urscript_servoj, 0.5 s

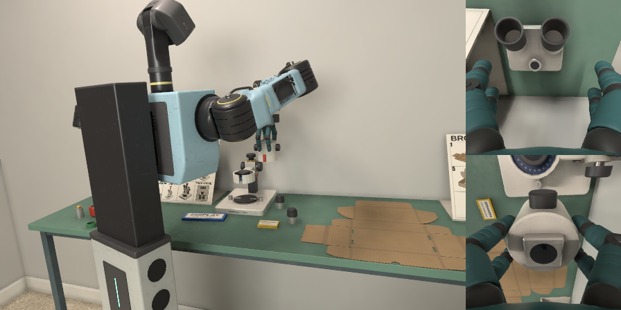R joints 109 12 -106 74 110 -84 41, 518 -20 1028, 1 0 -100, 95 31 1, 60, tips 19 -38 131, 19 38 131, -19 38 131, -19 -37 131. L joints 67 94 -84 59 100 -76 -106, 306 709 898, 0 0 -100, -34 94 0, 112, tips 18 66 131, 19 -66 131, -19 -66 131, -19 67 131. Torso joints 701. Base. Camera -534 -733 1262, 75 63 -20, 63 -77 -7
servoj([1.9002, 0.2103, -1.8495, 1.2940, 1.9277, -1.4612, 0.7070]) # right
rq_move(118) # right
set_thumb([0.019, -0.038, 0.131]) # right
set_index([0.019, 0.038, 0.131]) # right
set_middle([-0.019, 0.038, 0.131]) # right
set_ring([-0.019, -0.037, 0.131]) # right
servoj([1.1726, 1.6400, -1.4732, 1.0337, 1.7535, -1.3292, -1.8547]) # left
rq_move(0) # left
set_thumb([0.018, 0.066, 0.131]) # left
set_index([0.019, -0.066, 0.131]) # left
set_middle([-0.019, -0.066, 0.131]) # left
set_ring([-0.019, 0.067, 0.131]) # left
set_torso([0.701])
set_base([0.000, 0.000, 0.0000])

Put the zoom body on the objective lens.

servoj([1.8922, -0.0038, -1.8298, 1.2518, 1.9522, -1.4279, 0.8531]) # right
rq_move(151) # right
set_thumb([0.018, -0.015, 0.126]) # right
set_index([0.019, 0.002, 0.121]) # right
set_middle([-0.019, 0.001, 0.120]) # right
set_ring([-0.019, -0.001, 0.120]) # right
servoj([1.1747, 1.6442, -1.4703, 1.0419, 1.7496, -1.3324, -1.8499]) # left
set_middle([-0.019, -0.065, 0.131]) # left
set_ring([-0.019, 0.066, 0.131]) # left
set_torso([0.700])
set_base([0.000, 0.000, -0.0002])
